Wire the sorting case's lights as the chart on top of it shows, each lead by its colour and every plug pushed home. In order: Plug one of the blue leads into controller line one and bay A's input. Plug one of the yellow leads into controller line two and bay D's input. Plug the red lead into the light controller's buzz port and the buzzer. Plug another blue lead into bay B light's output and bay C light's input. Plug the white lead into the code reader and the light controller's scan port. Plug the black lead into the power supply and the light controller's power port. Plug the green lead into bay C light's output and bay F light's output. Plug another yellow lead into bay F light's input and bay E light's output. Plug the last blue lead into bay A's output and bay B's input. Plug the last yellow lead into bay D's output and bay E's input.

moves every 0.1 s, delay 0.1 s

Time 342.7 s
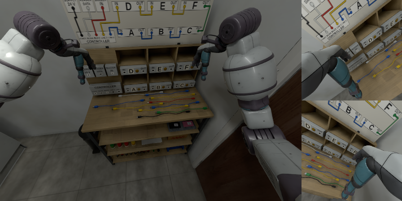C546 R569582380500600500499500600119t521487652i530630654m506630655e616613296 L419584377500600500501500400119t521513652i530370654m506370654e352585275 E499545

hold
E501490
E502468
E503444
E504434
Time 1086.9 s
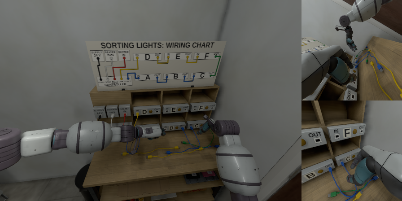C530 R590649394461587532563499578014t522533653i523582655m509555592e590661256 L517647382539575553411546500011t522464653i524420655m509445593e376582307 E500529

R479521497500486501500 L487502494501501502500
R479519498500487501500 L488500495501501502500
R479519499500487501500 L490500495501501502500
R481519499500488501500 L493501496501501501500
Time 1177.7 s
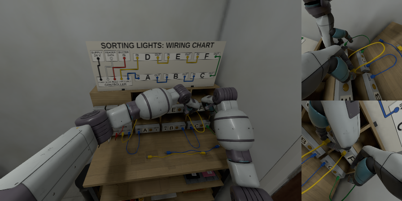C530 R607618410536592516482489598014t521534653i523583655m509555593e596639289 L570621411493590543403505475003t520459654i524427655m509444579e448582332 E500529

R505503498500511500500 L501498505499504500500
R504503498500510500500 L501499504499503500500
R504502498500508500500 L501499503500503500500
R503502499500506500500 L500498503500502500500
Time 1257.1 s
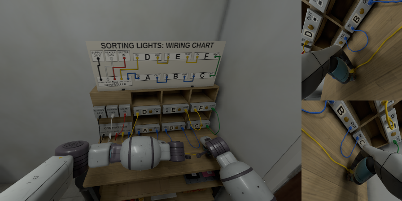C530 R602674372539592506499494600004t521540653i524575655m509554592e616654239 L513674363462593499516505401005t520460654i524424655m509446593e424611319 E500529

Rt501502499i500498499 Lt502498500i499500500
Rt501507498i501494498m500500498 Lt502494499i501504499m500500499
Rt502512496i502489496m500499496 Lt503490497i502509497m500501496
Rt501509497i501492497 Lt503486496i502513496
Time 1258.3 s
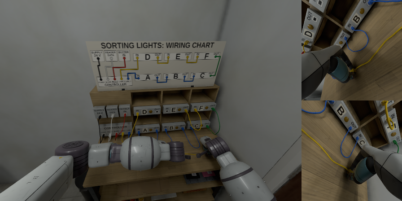C530 R602674372539592506499494600002t521541653i524573655m509555582e616654238 L512674363462593499516505401001t520457653i524426655m509446582e424611318 E500529

L500496501
R500500501t502507498i501493498m500501498 L501492500t503490497i501509497m500498498
R500499500t502509497i501492497 L502488501500501500500t502494499i500506499
R499497500t501507498i501493498 L502485502500502500500m500499500
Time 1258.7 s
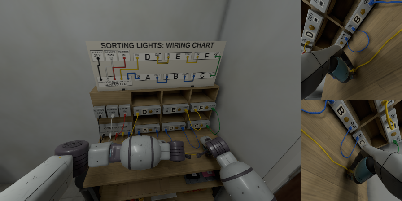C530 R602674372539592506499494600003t521541653i524573655m509556580e617654238 L513672363462593499515505401002t520457653i524426655m509445579e424610319 E500529

R499494500t501506498i501495498 L502483504500505500500i501506498
R498492500t501506499 L502483506500509500500e492484506
R498491499 L503483507500513500500
R497491499 L503483508500515500500t502492498i501507498
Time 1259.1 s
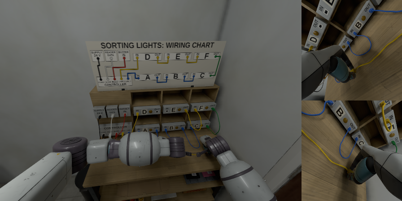C530 R601671372539592506499494600003t521541653i524573655m509556580e617654239 L514665366462592503506506400002t520458654i524426655m509444579e421604321 E500529

R495491498 L503483509499515500500t502493498i501506498
R491491496 L503482510499515499500t502492498i501507498
R488492495 L503482510500515499500t502490497i502509497
R485494494 L503483509500515499500t502489497i502511497e485481503
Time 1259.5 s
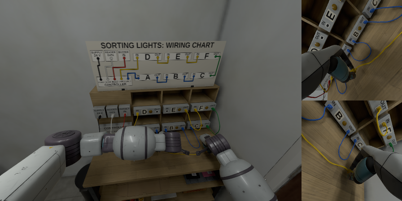C530 R599667371539592506499494600003t521541653i524573655m509556580e616654240 L515657370464592511483505402002t520457653i524426655m509444579e415597322 E500529

R483495494500501500500 L502483510500515500500t502488496i502512496
R482495493 L501482511500515499500t502487496i502513496
R481494492 L500482511499515499500t502486496i502514496
R482494492 L499482512499515499500
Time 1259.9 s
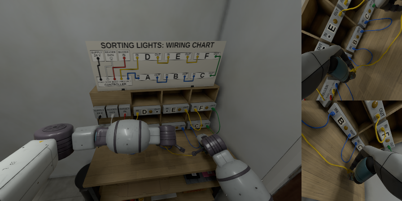C530 R591665368539592506500493600003t521541653i524573655m509556580e612656241 L516649374467592519462505408001t520457653i525426655m509444579e409589323 E500529

R483494492 L499482513500515499500m500500499
R483495493 L499482513500515499500e483482498
R482494494500501500500 L500482513500516499500
R483491496 L500482513500516499500
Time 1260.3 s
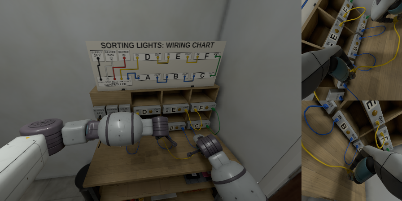C530 R584662365539592506500493600003t521541653i524573655m509556580e609658242 L517642380472592526442505419001t520457653i525426655m509444578e402582322 E500529

R485490498 L499484512499515499500
R486488501500500500500 L499483512499515499500
R485488502 L500483512500515500500
R485487503 L499483513500515500500e490481498
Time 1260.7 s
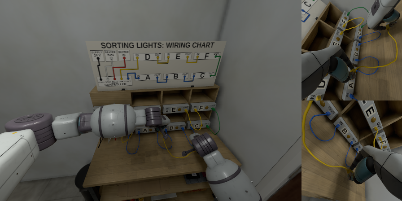C530 R577657364539592506501493600003t521541653i524573655m509556580e605658246 L517634385479593531425505434001t520457653i525426655m509444578e397576322 E500529

R485487503500501500500 L499483515499515499500
R485487503 L499483516499515499500
R485488502 L499486517499515499500
R485487503 L498486518500515499500
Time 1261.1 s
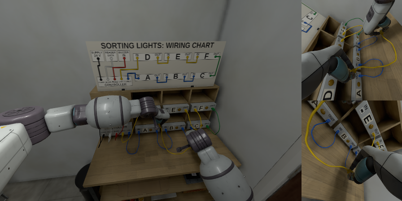C530 R571652366539592506502493600003t521541653i524573655m509556580e601659252 L517627392486593535412505452001t520457653i525426655m509444578e394569322 E500529

R484486503 L498486520500515499500
R484487502 L498488520500514500500
R487486503501501501500 L498490520500512500500e503489503
R489486506 L497493519500509499500
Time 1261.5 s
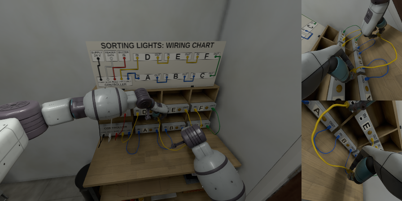C530 R565647367539592506501493600003t521541653i524573655m509556580e597658257 L517622399493592537405505470001t520457653i525426655m509444578e394565322 E500529

R491487509 L497496517499506499500
R494486512 L498497514500504500500t504486496
R496486513 L499498511500503500500
R497485514 L499499507500502500500
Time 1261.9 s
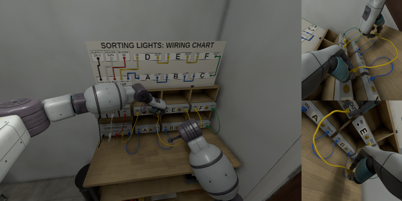C530 R561640371538592507502492600003t521541653i524573655m509556580e593656265 L516620407498593538402505480001t520457653i525426655m509444578e397563323 E500529

R496485514501500500500 Lt503491498i500509497
R496485514 Lt503494499i500506498
R495486514 L500500500m500500501
R496486514500501500500
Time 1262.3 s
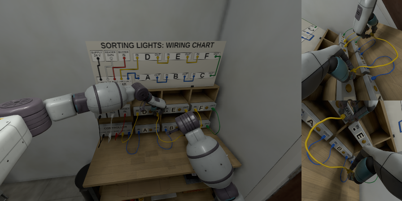C530 R560634377538592507503491600003t521541653i524573655m509556580e590653273 L516619408498593538402505482002t521458654i524426655m509444578e397563323 E500529

R496486514501501500500 Lt502493498
R495486514
R495486513
R496486513
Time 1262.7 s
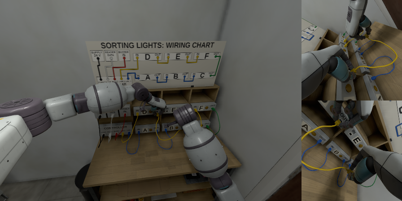C530 R558628383538592507503491599003t521541653i524573655m509556580e587649280 L516620408498593538402505481002t521458654i524426655m509444579e397563323 E500529

R497487514
R497488516e497489516
R497491517501501501500
R498494518
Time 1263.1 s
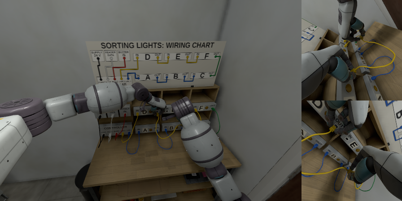C530 R556623389538592507504490599003t521541653i524573655m509556580e585645287 L516619408498593538402505481002t521458654i524426655m509444579e397563323 E500529

R498496517
R499495516
R499496514
R499497513 L500500500
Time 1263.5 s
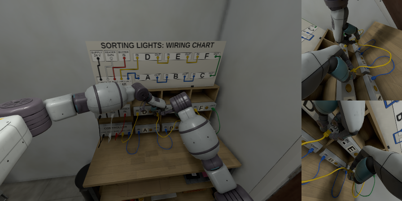C530 R556621396538592507505490599003t521541653i524573655m509556580e583642292 L516619408498593538402505481002t521458654i524426655m509444579e397563323 E500529

R499497511 Lt500493498m500500501
R499497510
R499498508
R499498506
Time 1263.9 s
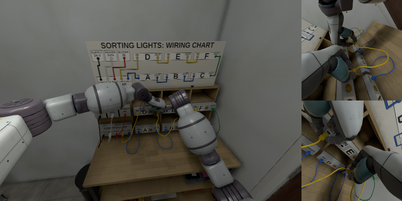C530 R555620401538592508505490599003t521541653i524573655m509556580e582640294 L516620408498593538402505481002t520458653i524426655m509444580e397563323 E500529

R499499504
R500499503
hold
R500500501
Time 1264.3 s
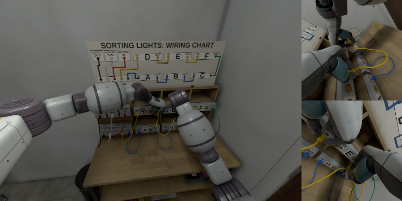C530 R555619403538592508505490599003t521541653i524573655m509556580e581639295 L516620408498593538402505481002t520458653i524426655m509444580e397563323 E500529

hold
R500500500
hold
hold
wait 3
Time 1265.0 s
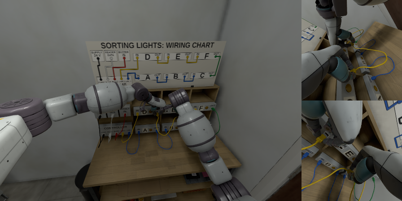C530 R555619403538592508504490599003t521541653i524573655m509556580e581639295 L516620408498593538402505481002t520458653i524426655m509444580e397563323 E500529

hold
hold
hold
hold
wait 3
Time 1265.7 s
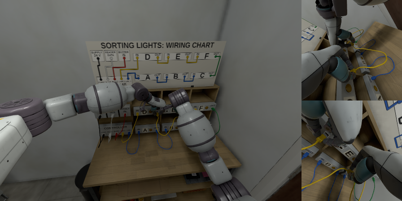C530 R555619403538592508504490599003t521541653i524573655m509556580e581639295 L516620408498593538402505481002t520458653i524426655m509444580e397563323 E500529

hold
hold
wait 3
L500500501499500499500
L500500502
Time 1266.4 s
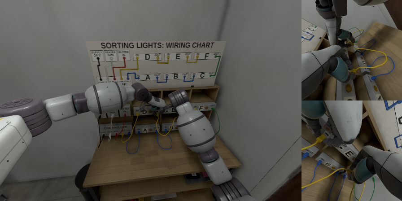C530 R555619403538592508504490599003t521541653i524573655m509556580e581639295 L516619408498593537402506481002t520458653i524426655m509444580e397563323 E500529

L501500503498500499500
L501500503498499499500
L501500503498499499500
L500501503498499499500
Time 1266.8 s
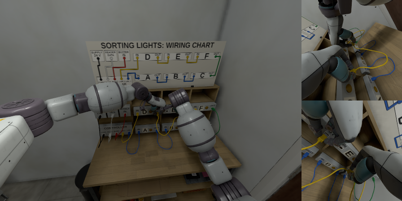C530 R555619403538592508504490599003t521541653i524573655m509556580e581639295 L516619409499594535402507481002t520458653i524426655m509444580e398564324 E500529

hold
L500500500
hold
hold
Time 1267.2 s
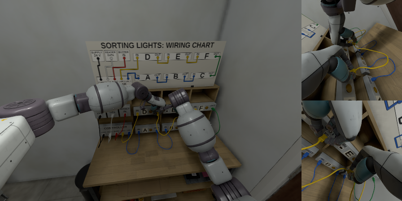C530 R555619403538592508504490599003t521541653i524573655m509556580e581639295 L516620410500594534402507480002t520458653i524426655m509444580e398564324 E500529

hold
hold
hold
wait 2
Rt502506498i500495499
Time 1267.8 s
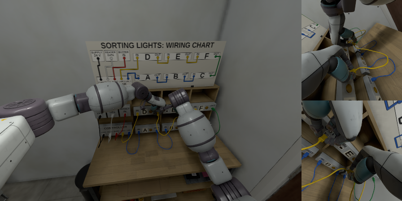C530 R555619403538592508504490599003t521541653i524573655m509556580e581639295 L516620410500594534402507480002t520458653i524426655m509444580e398564324 E500529

hold
hold
hold
hold
